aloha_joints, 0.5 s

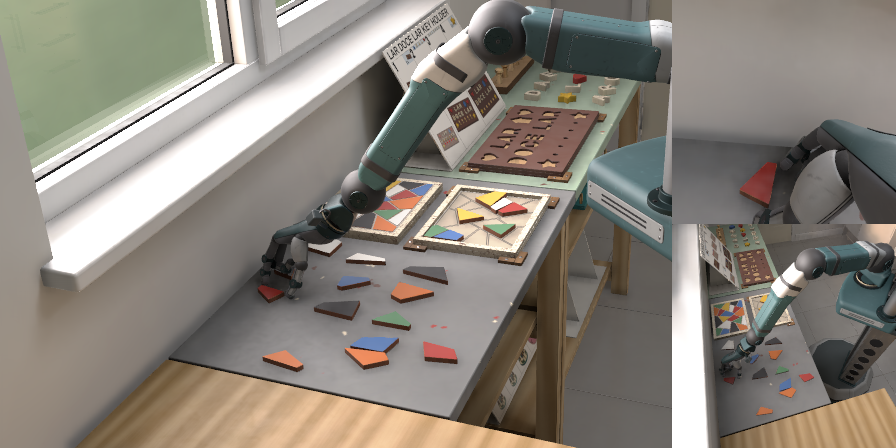R joints -55 71 74 -12 44, 443 616 16, -19 46 -87, 93 37 0, 35, tips 15 12 124, 15 81 126, 6 44 75. Torso joints 661. Base. Camera -1030 974 866, 85 -28 -44, -34 -94 -8
[-0.967, 1.241, 1.298, -0.205, 0.766, 0.37, 0.015, 0.012, 0.124, 0.015, 0.081, 0.126, 0.006, 0.044, 0.075, 0.661, 0.000, 0.000, 0.000]

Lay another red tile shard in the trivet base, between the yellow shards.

[-0.984, 1.252, 1.183, -0.002, 0.487, 0.37, 0.015, 0.012, 0.125, 0.015, 0.081, 0.126, 0.006, 0.044, 0.074, 0.661, 0.000, 0.000, 0.000]
